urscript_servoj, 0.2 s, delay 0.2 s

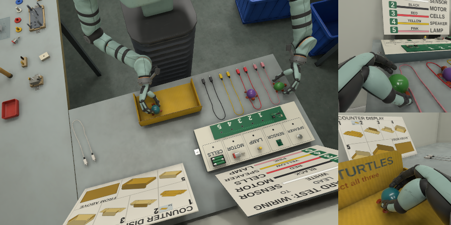R joints -3 19 -40 108 -36 -65 151, 418 -133 30, 72 40 -57, 57 -81 15, 30, tips 13 16 104, 18 57 105, 3 60 105. L joints 28 67 -64 54 1 50 97, 470 450 18, 18 -74 -64, -98 -13 -13, 62, tips 13 -2 105, 18 -77 106, 4 -76 105. Torso joints 305. Base. Camera 743 -106 853, -33 3 -94, 26 96 -6
servoj([-0.0597, 0.3252, -0.6971, 1.8920, -0.6214, -1.1334, 2.6384]) # right
rq_move(161) # right
set_thumb([0.013, 0.016, 0.104]) # right
set_index([0.018, 0.057, 0.105]) # right
set_middle([0.003, 0.060, 0.105]) # right
servoj([0.4908, 1.1655, -1.1244, 0.9402, 0.0154, 0.8709, 1.6919]) # left
rq_move(59) # left
set_thumb([0.013, -0.002, 0.105]) # left
set_index([0.018, -0.077, 0.106]) # left
set_middle([0.004, -0.076, 0.105]) # left
set_torso([0.305])
set_base([0.000, 0.000, 0.0000])

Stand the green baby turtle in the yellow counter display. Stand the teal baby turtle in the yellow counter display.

servoj([-0.0573, 0.3243, -0.7029, 1.8586, -0.6423, -1.1166, 2.6645]) # right
rq_move(208) # right
set_thumb([0.014, 0.030, 0.101]) # right
set_index([0.017, 0.050, 0.103]) # right
set_middle([0.004, 0.055, 0.104]) # right
servoj([0.4928, 1.1621, -1.1250, 0.9390, 0.0159, 0.8653, 1.6935]) # left
set_middle([0.004, -0.077, 0.105]) # left
